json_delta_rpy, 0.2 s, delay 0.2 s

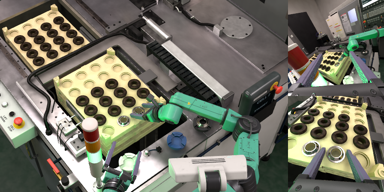R 635 -194 103, 78 12 -61, 15 -99 0, 62. L 371 60 372, 63 -77 -12, -76 -58 -31, 80. Camera -296 513 1686, 49 -38 -79, -62 -79 0

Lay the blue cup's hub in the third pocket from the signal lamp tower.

{"right": {"position": {"x": -14.6, "y": -16.1, "z": 23.2}, "rotation": {"roll": 0.0, "pitch": 0.1, "yaw": -0.3}}}
